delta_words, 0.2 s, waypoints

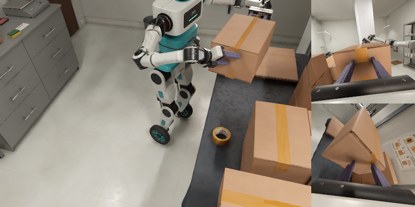R 318 746 1001, 79 44 42, 59 -72 -36, 63. L 498 742 1306, -51 0 -86, -86 0 51, 64. Base. Camera 1248, -4 71 70, 100 6 0

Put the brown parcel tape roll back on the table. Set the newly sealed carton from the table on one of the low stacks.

R right 8 up 2 away 15 tipaway 1 ccw 2 open 1 L left 8 down 1 near 9 tipaway 0 close 1 B499500491
